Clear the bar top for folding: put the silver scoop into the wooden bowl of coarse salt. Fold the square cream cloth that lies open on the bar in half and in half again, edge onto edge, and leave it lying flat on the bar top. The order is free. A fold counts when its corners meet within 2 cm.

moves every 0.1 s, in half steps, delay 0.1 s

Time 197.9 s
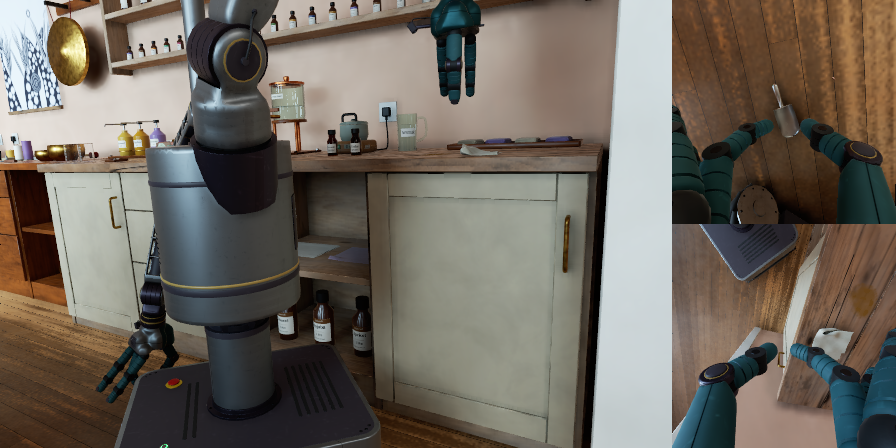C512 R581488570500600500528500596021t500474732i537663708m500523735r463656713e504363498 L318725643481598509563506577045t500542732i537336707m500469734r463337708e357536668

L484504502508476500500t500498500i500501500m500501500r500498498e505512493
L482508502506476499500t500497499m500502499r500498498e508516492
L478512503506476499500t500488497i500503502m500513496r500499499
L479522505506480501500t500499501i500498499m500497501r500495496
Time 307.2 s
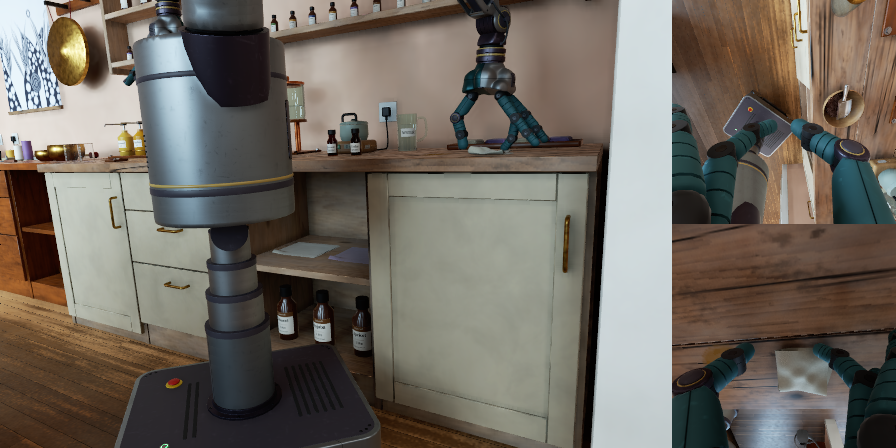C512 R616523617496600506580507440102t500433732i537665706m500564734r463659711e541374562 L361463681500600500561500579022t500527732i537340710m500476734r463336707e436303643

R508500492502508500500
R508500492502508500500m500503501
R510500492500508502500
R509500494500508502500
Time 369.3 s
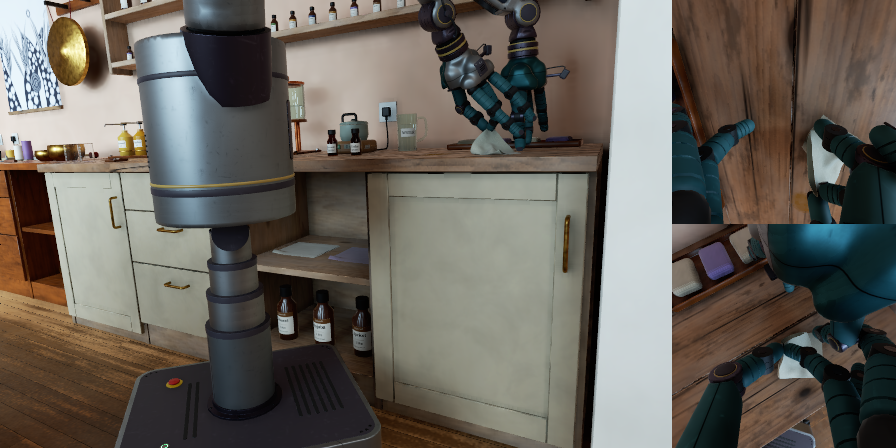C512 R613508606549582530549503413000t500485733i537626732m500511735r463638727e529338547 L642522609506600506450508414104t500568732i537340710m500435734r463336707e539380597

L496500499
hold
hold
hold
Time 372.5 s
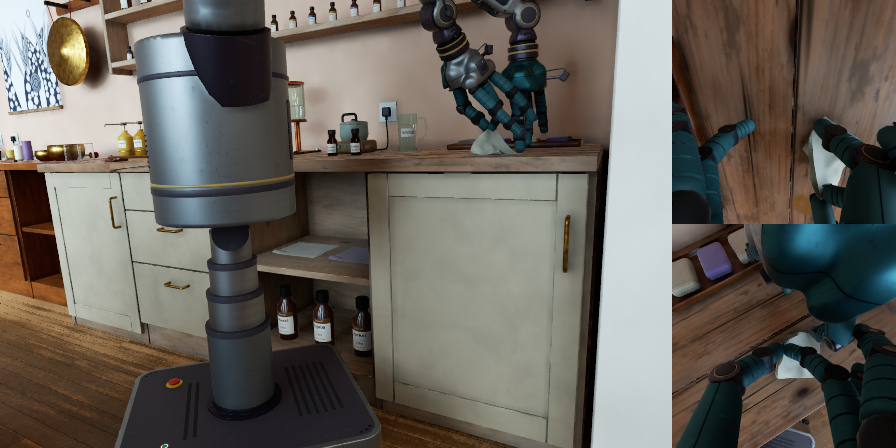C512 R614508605549582530549503413000t500485733i537625732m500511735r463638727e530338546 L642524610506600506450508414104t500567732i537340710m500435734r463336707e539382598

Lt500501500
Lt500501500
L498500500502500500500
hold
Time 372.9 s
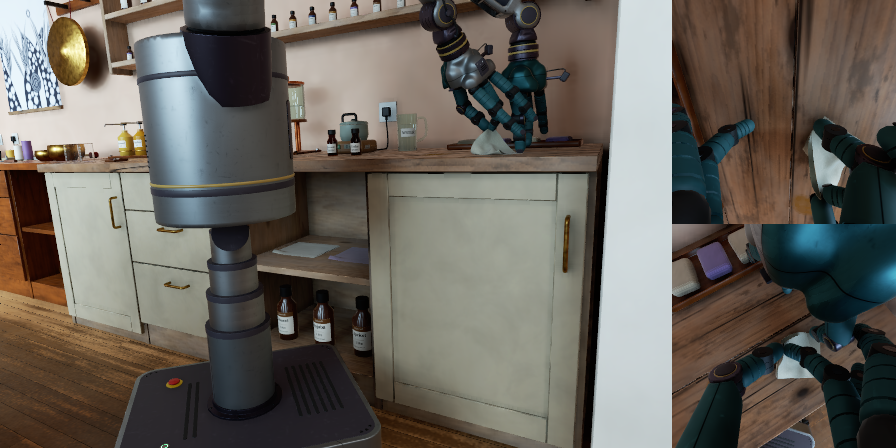C512 R614508605549582530549503413000t500485733i537625732m500511735r463638727e530338546 L642524610506600506450508414104t500567732i537340710m500435734r463336707e539382598

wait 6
R500496498 L497500497
R501496496 L499500494
R504496491 L502500489
R505496487 L505500485
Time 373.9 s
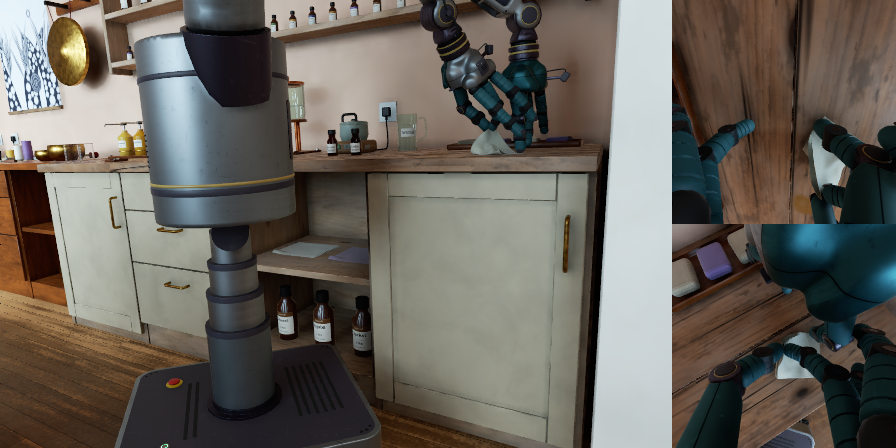C512 R615508605549582530549503413000t500485733i537625732m500511735r463638727e530338545 L642524609505600506450508414104t500567732i537340710m500435734r463336707e539383597

R509498484 L506500482
R508498482 L508500482t500501500
R508498482502500500500 L510500479
R508496482 L508500480
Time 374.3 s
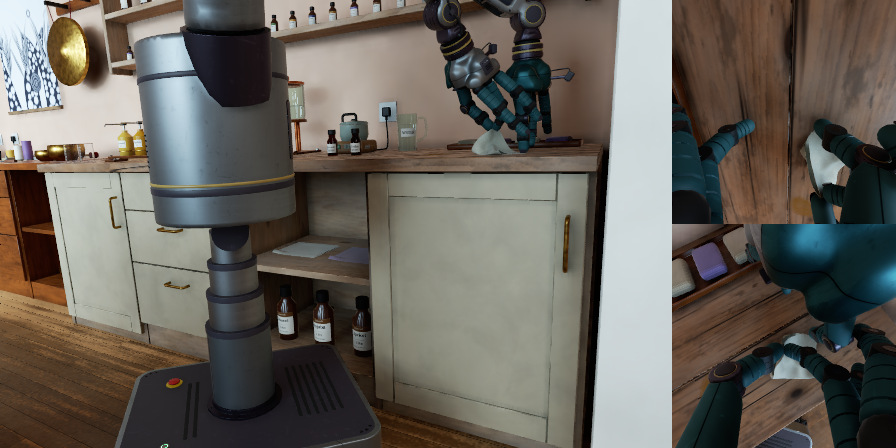C512 R616508602549582530549503413000t500485733i537625732m500511735r463638727e532339543 L644524607505600506449508414104t500567732i537340710m500435734r463336707e540385596

R508496482 L506500482
R507496486 L505500485
R504496491 L506500489t500502501
R503496493 L502500491
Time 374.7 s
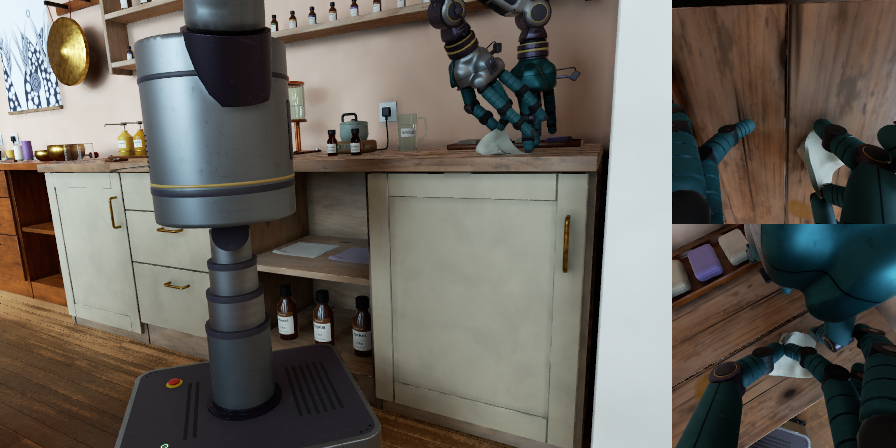C512 R618508599549581531549503413000t500485733i537625732m500511735r463638727e534339539 L646524603505600506449508414104t500567732i537340710m500435734r463336707e540388594

hold
hold
hold
Lt500502500
hold
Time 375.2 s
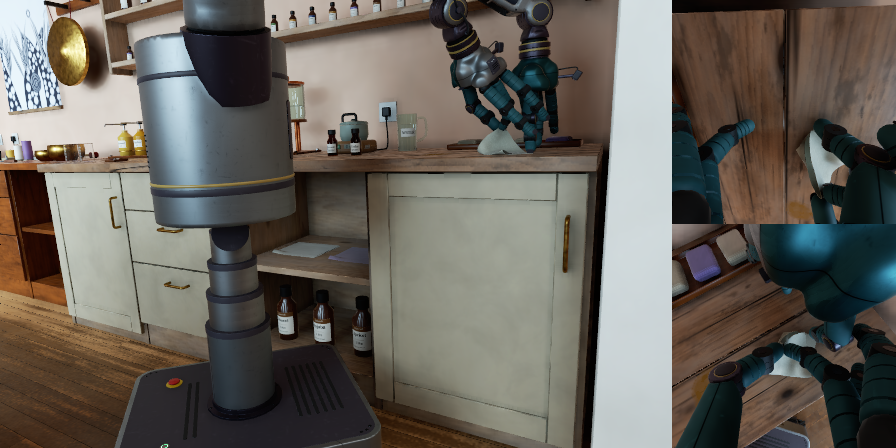C512 R619508598549581531549503413000t500485733i537625732m500511735r463638727e535339537 L647524602505600506449508414104t500567732i537340710m500435734r463336707e541389594

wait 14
Lt500503499
hold
hold
L498500498t500502500
hold
Lt500501501
hold
hold
Lt500500501
hold
hold
hold
hold
L501482504
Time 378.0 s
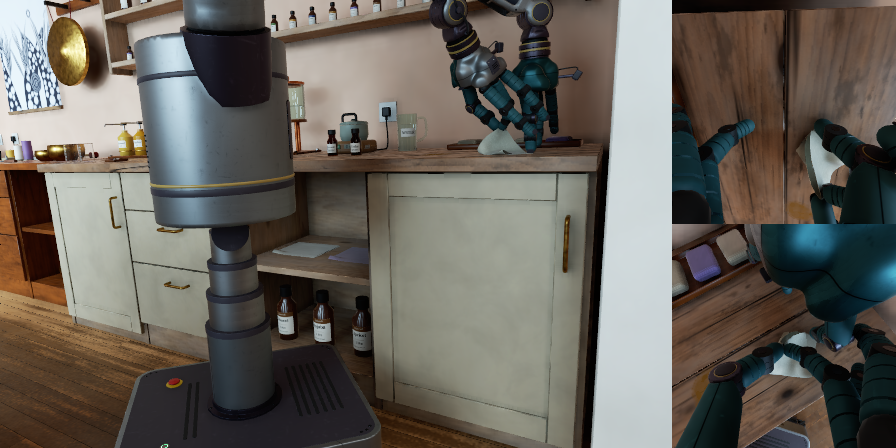C512 R619508598549581531549503413000t500485733i537625732m500511735r463638727e534339538 L647524602505600506449508414105t500568732i537340710m500435734r463336707e541389594

L506460509
L505444513t500499500
L496440517500502500500
L484434528500506500500
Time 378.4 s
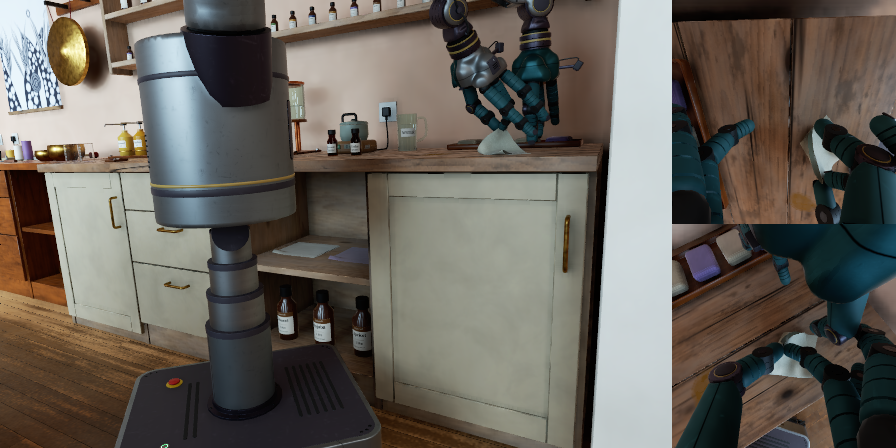C512 R619508598549581531549504413000t500485733i537625732m500511735r463638727e534339538 L648516604506600506449509414105t500568732i537340710m500435734r463336707e540385594

R498494498 L472424541500506502500
R495480497498494500500 L462416549500508502500
R495464495496486501500 L454416551499508504500
R494450491497480503500 L444422551499508504500
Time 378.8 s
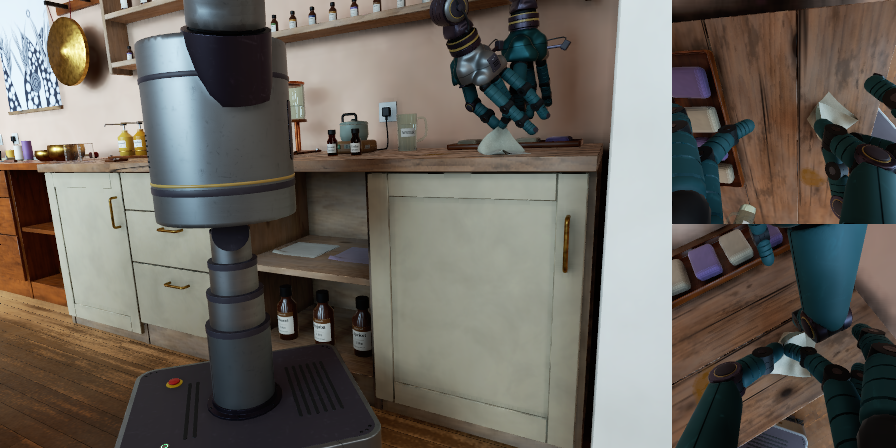C512 R619506597548582532552503414000t500485733i537625732m500511735r463638727e534338536 L642500613507600506444509417105t500568732i537340710m500435734r463336707e535369599

R493442489497476503500 L434434554499508504500
R493436485498474502500 L424446554499508506500
R491436486499472504500 L416454554499508506500
R490438482499472504500 L413460552499506506500
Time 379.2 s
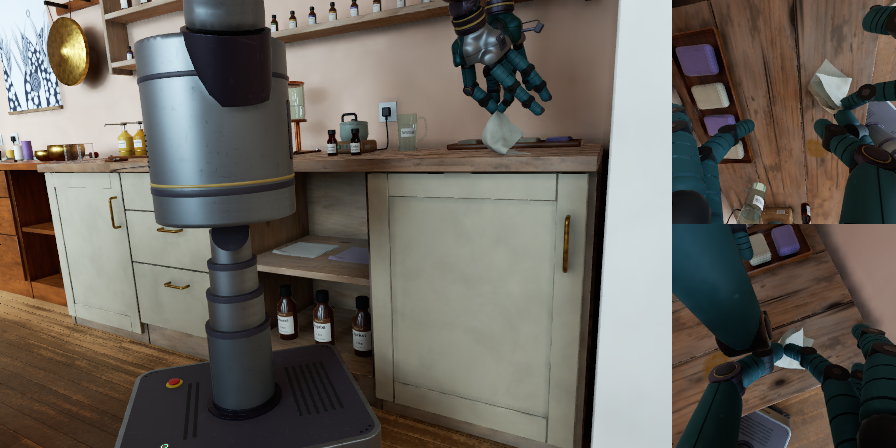C512 R617493595540583538568501427000t500485733i537625732m500511735r463638727e532329519 L625486626507600505438508422104t500568732i537340710m500435734r463336707e521345609

R487438480500472502500 L411462552499506506500
R485438481502472502500 L411464552499508506500
R485440479502472502500 L411464551499508506500
R485440477502472502500 L411464551499506506500
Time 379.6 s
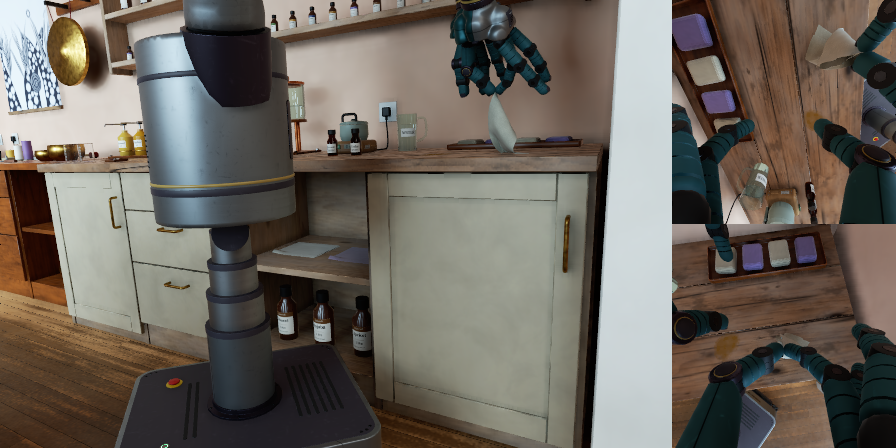C512 R614480591532584544581500442000t500485733i537625732m500511735r463638727e531325499 L606479637506600504433507426104t500568732i537340710m500435734r463336707e508330617

R484440475502472502500 L411464551500506508500
R484440475504472501500 L409466551498508509500
R482442475504472501500e506524398 L408468549497508507500
R483448477506474501500e505526411 L406472547499508506500
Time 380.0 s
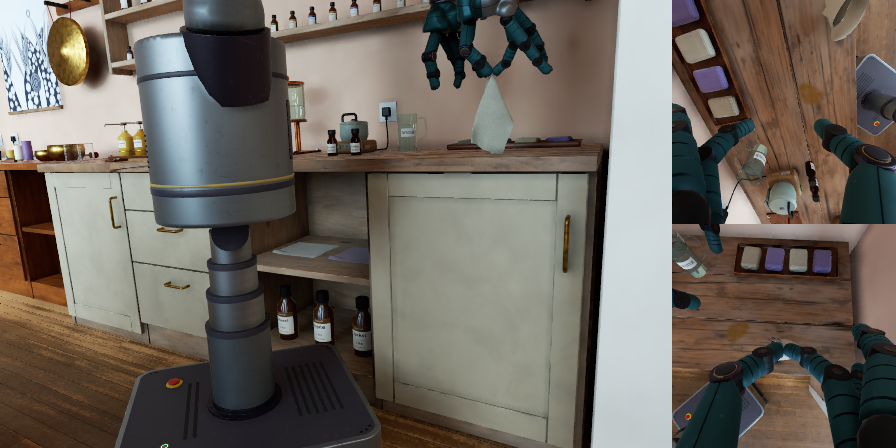C512 R611469587524584549590499457000t500485733i537625732m500511735r463639727e529324485 L589473646505600503429506430104t500568732i537340710m500435734r463336707e497322623

R487450478506476501500e504524425 L403474544499508506500
R488462484506482501500 L401478542499506506500
R492472490504488501500 L401480542499506506500
R493486495502492502500 L400484539497508507500
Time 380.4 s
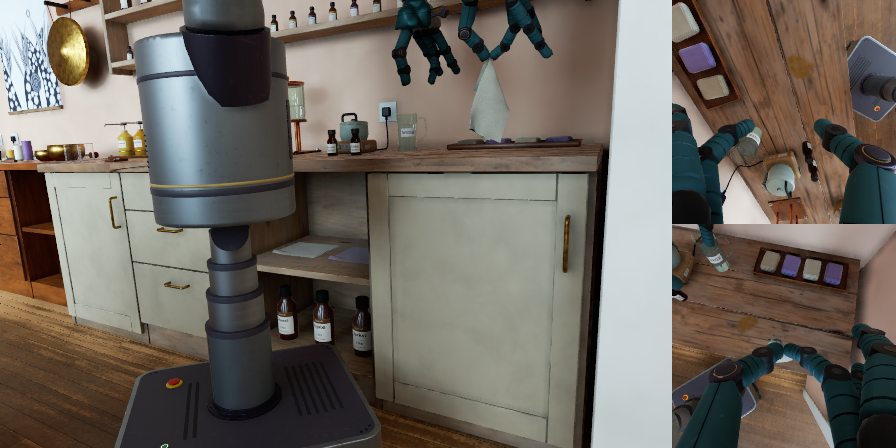C512 R608460583517582554596499471000t500485733i537625732m500511735r463639727e528326470 L569468654504600503425505434104t500568732i537340710m500435734r463336707e481313630

L400486537497508507500
R500498500 L397486535499506506500
L399486533499506504500
L404488529499506504500
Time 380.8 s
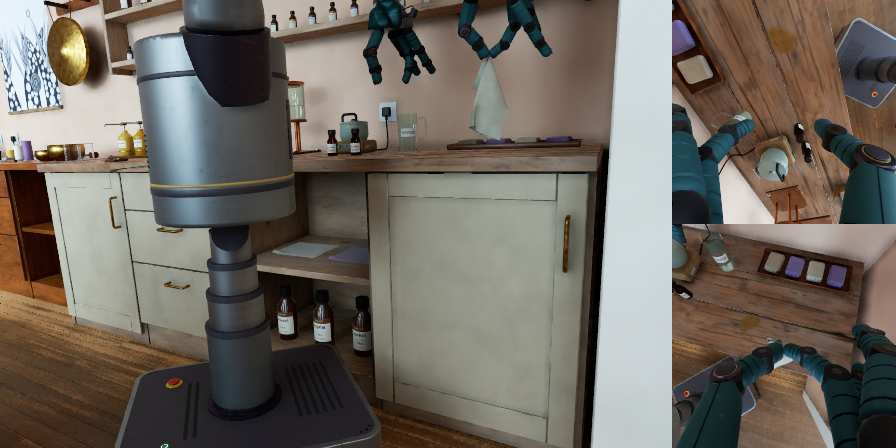C512 R608459583515582555596500473000t500485733i537625732m500511735r463639727e528327468 L544465662504600501420504440104t500568732i537340710m500435734r463336707e460305636

R496498499502500500500 L412490528499506506500
R498498498 L433492521499504506500
L456494514499502506500
L479496507
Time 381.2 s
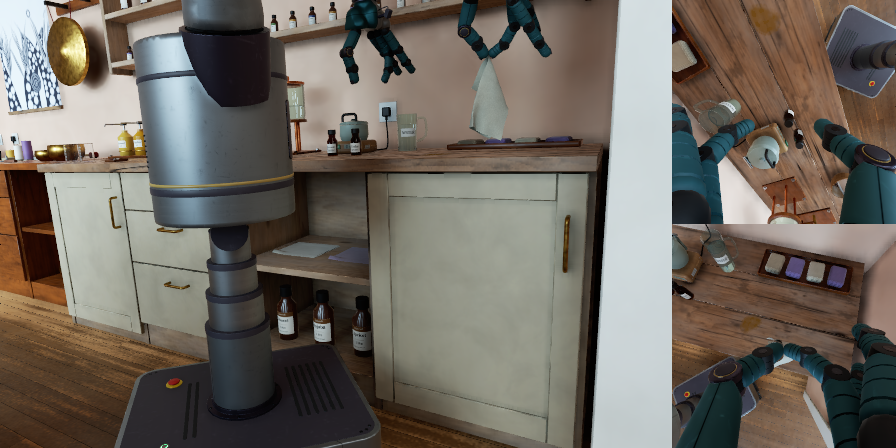C512 R607459583516582555596500473000t500485733i537625732m500511735r463639727e528328467 L530464667503600500418503443104t500568732i537340710m500435734r463336707e448303638

L492496502
hold
hold
hold
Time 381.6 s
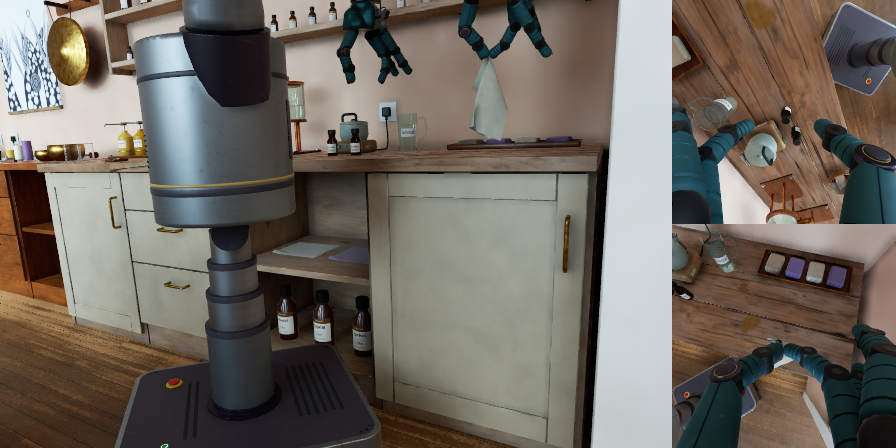C512 R608460583515582555596500473000t500485733i537625732m500511735r463639727e528328467 L529464667501600500418501443104t500568732i537340710m500435734r463336707e448303638

hold
hold
R497498497 L500498498
hold
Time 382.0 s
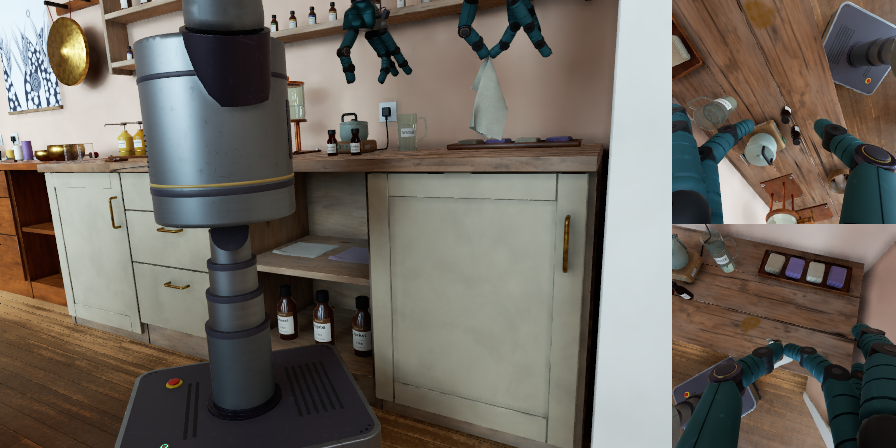C512 R608460583515582555596500473000t500485733i537625732m500511735r463639727e528328467 L529464667501600501418501443104t500568732i537340710m500435734r463336707e449303638

hold
hold
hold
hold
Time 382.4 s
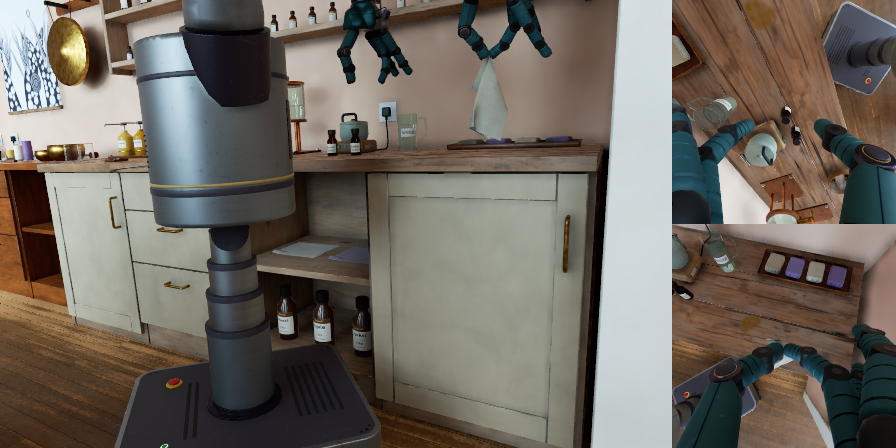C512 R607460582516582555596500473000t500485733i537625732m500511735r463639727e528328467 L529464667501600501418501443104t500568732i537340710m500435734r463336707e449303638

hold
hold
hold
hold
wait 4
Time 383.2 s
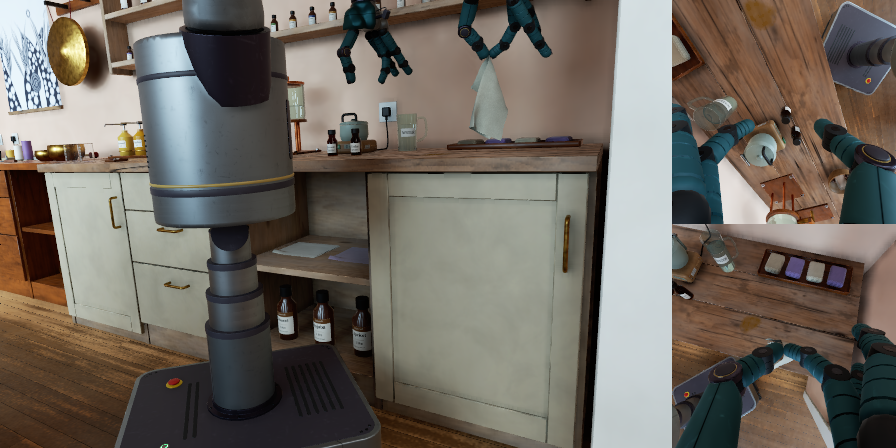C512 R607460582516582555596500473000t500485733i537625732m500511735r463639727e528328467 L529464667501600501418501443104t500568732i537340710m500435734r463336707e449303638

hold
hold
hold
hold
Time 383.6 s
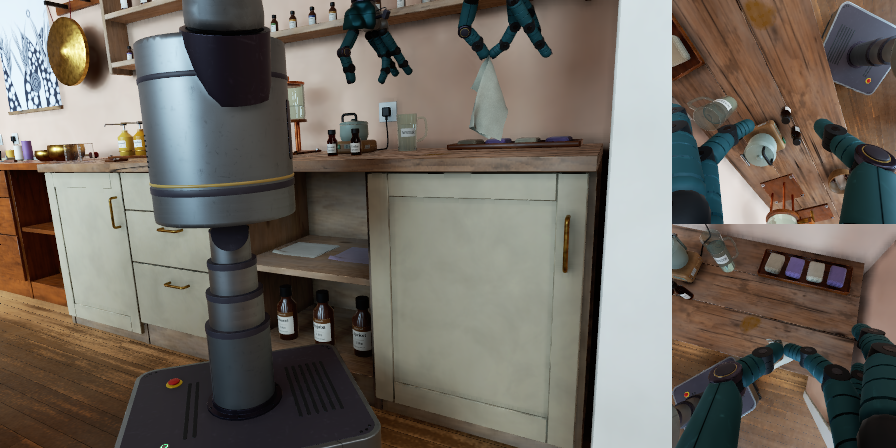C512 R607460582516582555596500473000t500485733i537625732m500511735r463639727e528328467 L529464667501600501418501443104t500568732i537340710m500435734r463336707e449303638

hold
hold
hold
hold
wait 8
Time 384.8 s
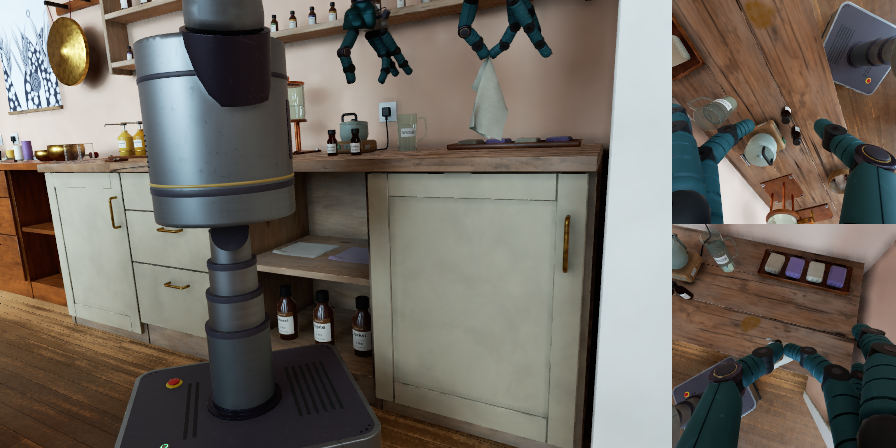C512 R607460582516582555596500473000t500485733i537625732m500511735r463639727e528328467 L529464667501600501418501443104t500568732i537340710m500435734r463336707e449303638

hold
hold
hold
hold
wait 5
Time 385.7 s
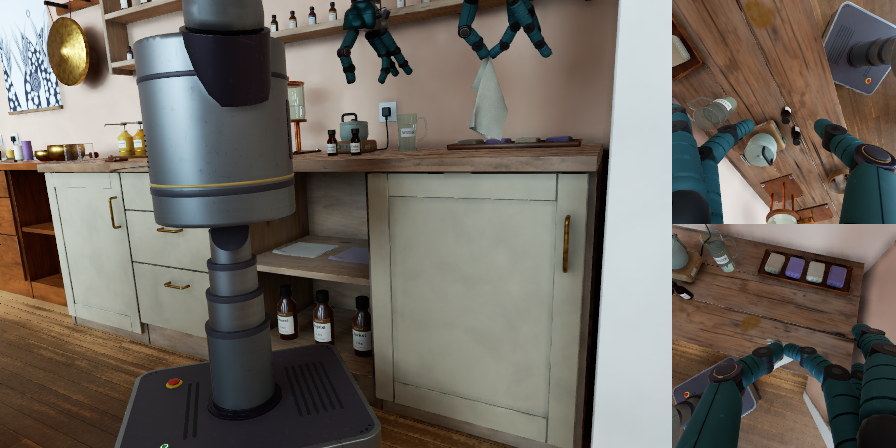C512 R607460582516582555596500473000t500485733i537625732m500511735r463639727e528328467 L529464667501600501418501443104t500568732i537340710m500435734r463336707e449303638

hold
hold
hold
hold
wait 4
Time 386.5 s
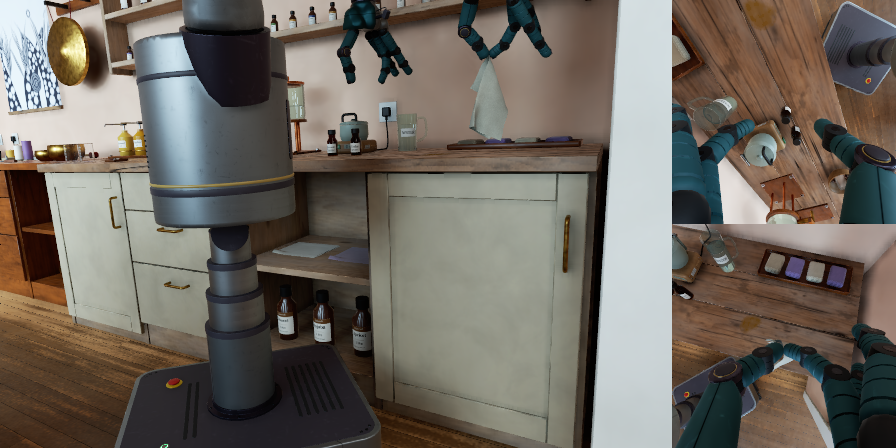C512 R607460582516582555596500473000t500485733i537625732m500511735r463639727e528328467 L529464667501600501418501443104t500568732i537340710m500435734r463336707e449303638

hold
hold
hold
hold
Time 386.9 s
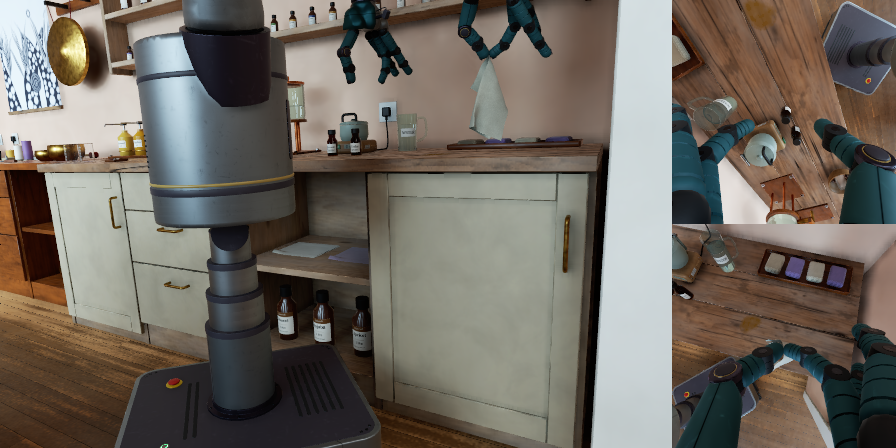C512 R607460582516582555596500473000t500485733i537625732m500511735r463639727e528328467 L529464667501600501418501443104t500568732i537340710m500435734r463336707e449303638

hold
hold
hold
hold
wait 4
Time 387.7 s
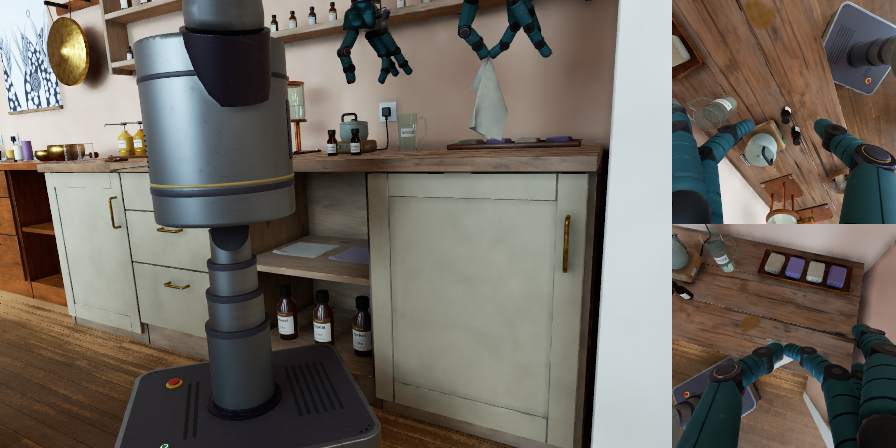C512 R607460582516582555596500473000t500485733i537625732m500511735r463639727e528328467 L529464667501600501418501443104t500568732i537340710m500435734r463336707e449303638

hold
hold
hold
hold
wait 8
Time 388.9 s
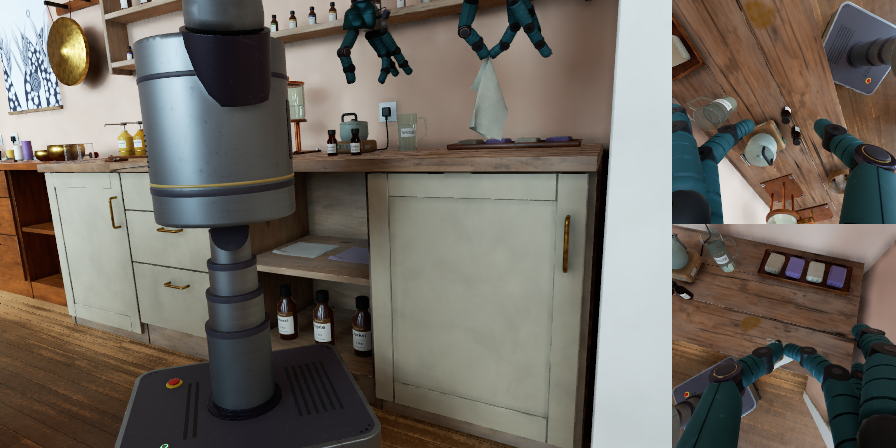C512 R607460582516582555596500473000t500485733i537625732m500511735r463639727e528328467 L529464667501600501418501443104t500568732i537340710m500435734r463336707e449303638

hold
hold
hold
hold
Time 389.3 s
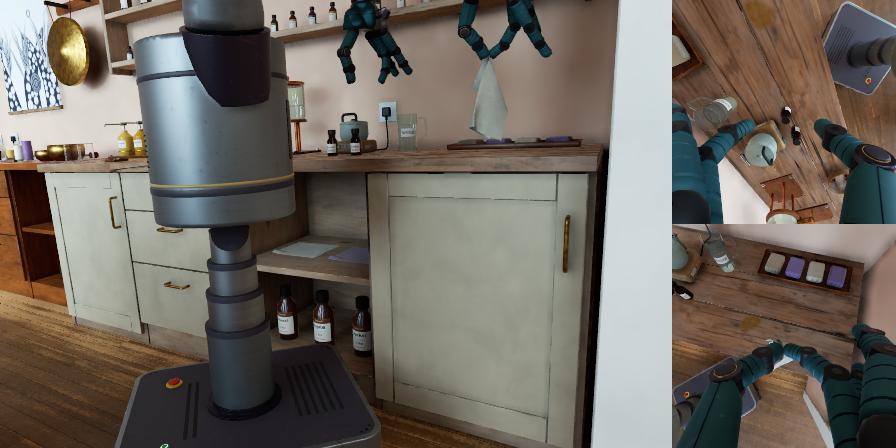C512 R607460582515582555596500473000t500485733i537625732m500511735r463639727e528328467 L529464667501600501418501443104t500568732i537340710m500435734r463336707e449303638

hold
hold
hold
hold
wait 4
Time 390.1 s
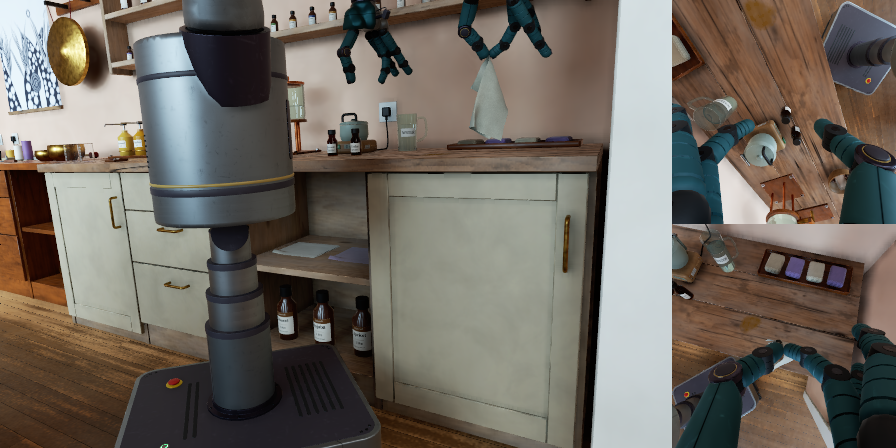C512 R607460582515582555596500473000t500485733i537625732m500511735r463639727e528328467 L529464667501600501418501443104t500568732i537340710m500435734r463336707e449303638

hold
hold
hold
hold
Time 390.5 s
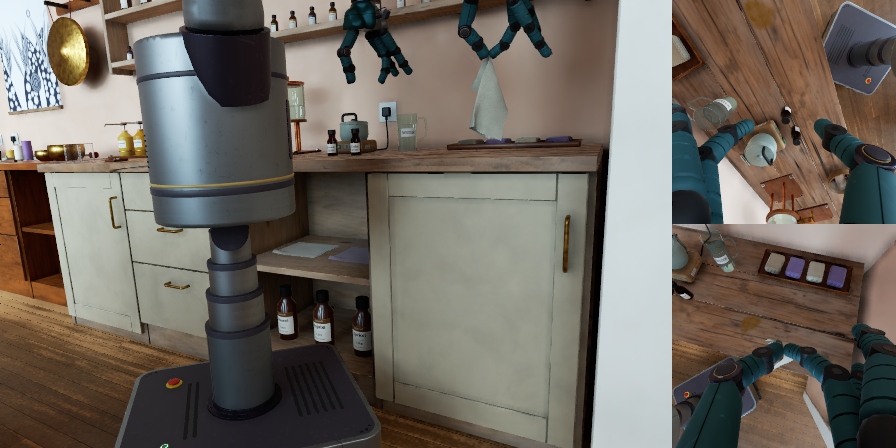C512 R607460582515582555596500473000t500485733i537625732m500511735r463639727e528328467 L529464667501600501418501443104t500568732i537340710m500435734r463336707e449303638

hold
hold
hold
hold
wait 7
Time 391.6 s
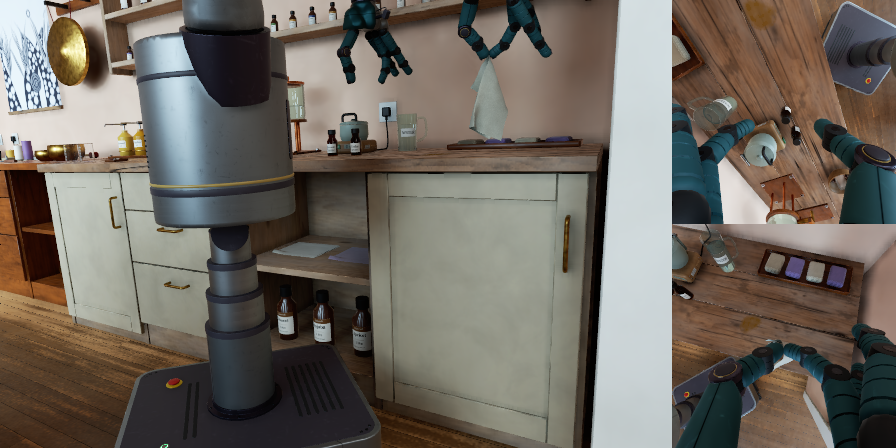C512 R607460582515582555596500473000t500485733i537625732m500511735r463639727e528328467 L529464667501600501418501443104t500568732i537340710m500435734r463336707e449303638

hold
hold
hold
hold
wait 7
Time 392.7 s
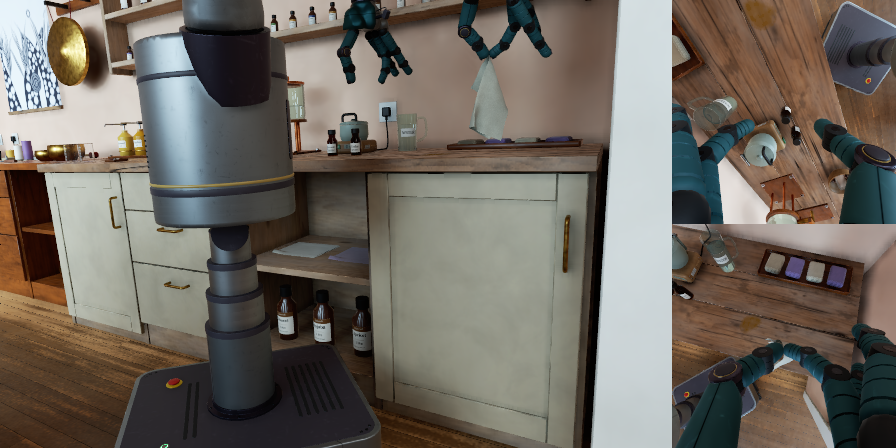C512 R607460582515582555596500473000t500485733i537625732m500511735r463639727e528328467 L529464667501600501418501443104t500568732i537340710m500435734r463336707e449303638

hold
hold
hold
hold
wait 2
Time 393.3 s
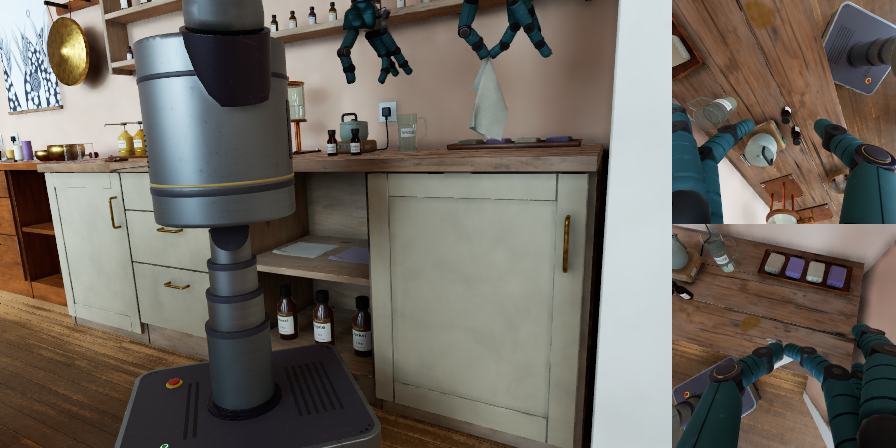C512 R607460582515582555596500473000t500485733i537625732m500511735r463639727e528328467 L529464667501600501418501443104t500568732i537340710m500435734r463336707e449303638

hold
hold
hold
hold
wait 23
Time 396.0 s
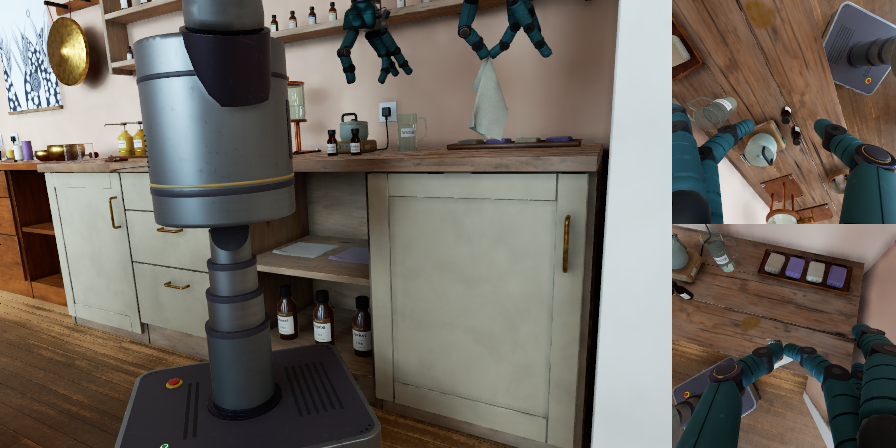C512 R607460582515582555596500473000t500485733i537625732m500511735r463639727e528328467 L529464667501600501418501443104t500568732i537340710m500435734r463336707e449303638

hold
hold
hold
hold
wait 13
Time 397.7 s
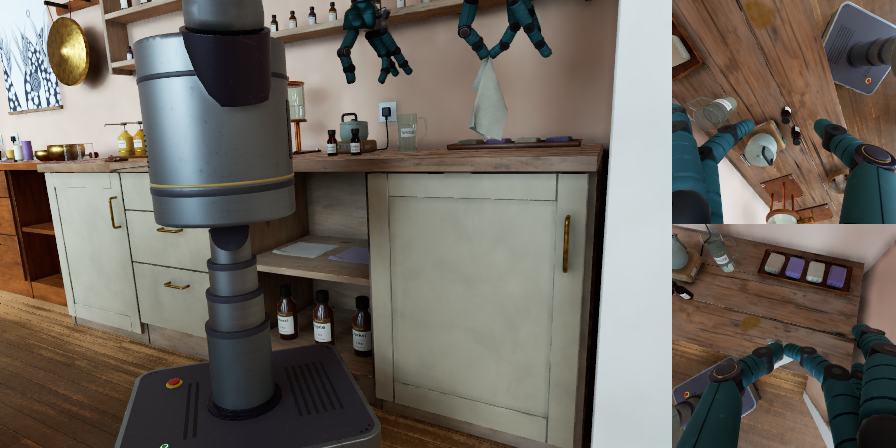C512 R607460582515582555596500473000t500485733i537625732m500511735r463639727e528328467 L529464667501600501418501443104t500568732i537340710m500435734r463336707e449303638

hold
hold
hold
hold
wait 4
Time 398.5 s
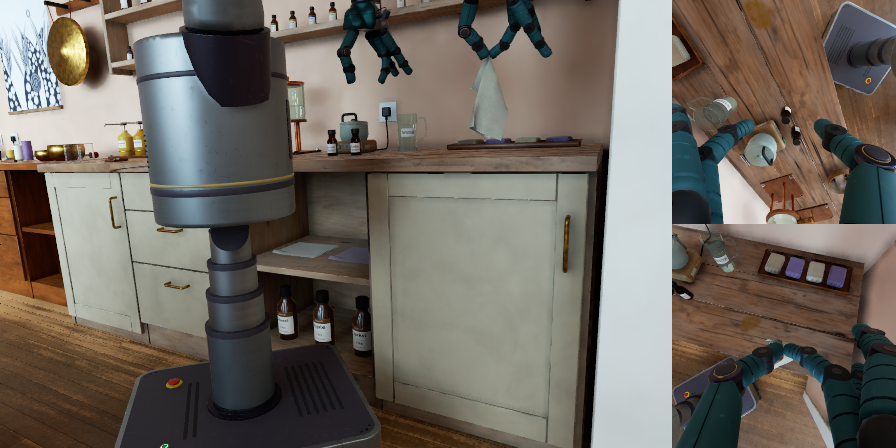C512 R607460582515582555596500473000t500485733i537625732m500511735r463639727e528328467 L529464667501600501418501443104t500568732i537340710m500435734r463336707e449303638

hold
hold
hold
hold
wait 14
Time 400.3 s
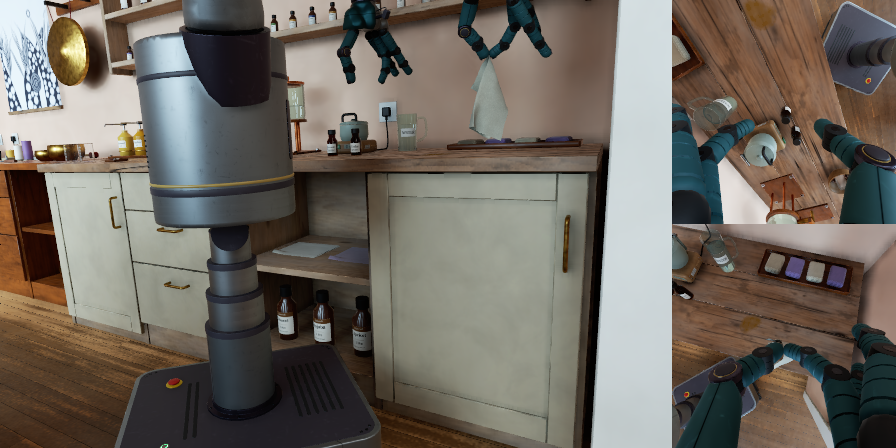C512 R607460582515582555596500473000t500485733i537625732m500511735r463639727e528328467 L529464667501600501418501443104t500568732i537340710m500435734r463336707e449303638

hold
hold
hold
hold
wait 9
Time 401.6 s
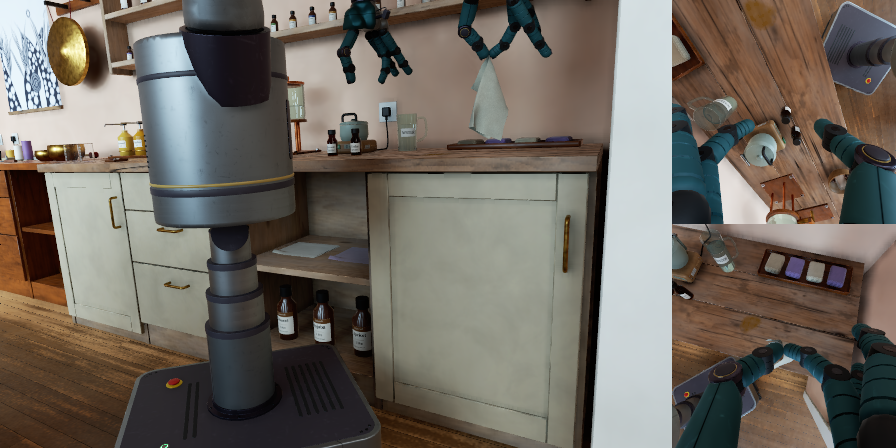C512 R607460582515582555596500473000t500485733i537625732m500511735r463639727e528328467 L529464667501600501418501443104t500568732i537340710m500435734r463336707e449303638

hold
hold
hold
hold
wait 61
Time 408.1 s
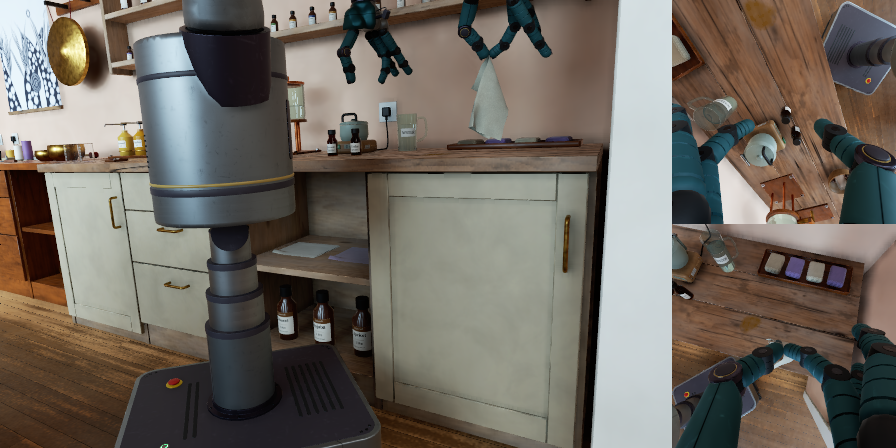C512 R607460582515582555596500473000t500485733i537625732m500511735r463639727e528328467 L529464667501600501418501443104t500568732i537340710m500435734r463336707e449303638

hold
hold
hold
hold
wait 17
